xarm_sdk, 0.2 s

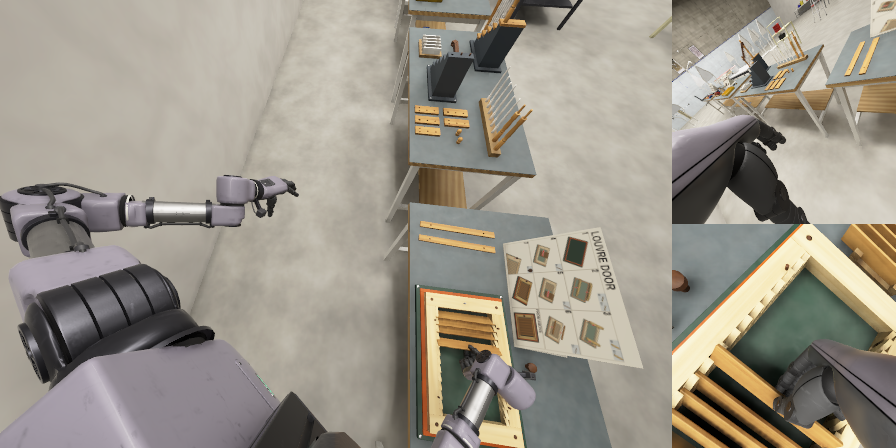R 458 -378 40, 57 42 -70, -56 -43 -71, 0, tips 15 40 123, 21 54 126, 5 54 125, -12 43 56, -28 41 51. L 361 437 260, 0 0 -100, -100 0 0, 96, tips 15 12 123, 26 -105 124, 5 -106 125, -16 -106 122, -40 -102 103. Base. Camera 204 40 954, 30 27 -92, 67 -74 0
right.set_servo_cartesian([458.5, -378.2, 40.0, -134.7, -0.5, -53.2])
right.set_gripper_position(0)
right.move_thumb(15.1, 39.6, 123.4)
right.move_index(21.0, 54.0, 125.5)
right.move_middle(5.0, 53.9, 124.8)
right.move_ring(-11.8, 42.8, 56.0)
right.move_little(-27.9, 40.7, 50.7)
left.set_servo_cartesian([361.4, 437.5, 259.7, -180.0, 0.0, -90.0])
left.set_gripper_position(850)
left.move_thumb(15.0, 12.0, 123.1)
left.move_index(25.9, -105.4, 124.4)
left.move_middle(5.0, -106.2, 125.3)
left.move_ring(-16.1, -106.3, 121.7)
left.move_little(-39.7, -102.0, 103.2)
base.move(0.0, 0.0, 0.0)

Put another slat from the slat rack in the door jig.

right.set_servo_cartesian([465.8, -372.9, 32.8, -134.8, -0.3, -53.2])
right.move_thumb(18.9, 67.5, 109.5)
right.move_index(20.0, 36.7, 117.5)
right.move_middle(5.0, 40.0, 117.5)
right.move_ring(-11.7, 42.9, 56.0)
right.move_little(-27.5, 40.3, 51.1)
left.set_servo_cartesian([361.3, 437.4, 259.7, -180.0, 0.0, -90.0])
base.move(0.1, 0.0, 0.0)
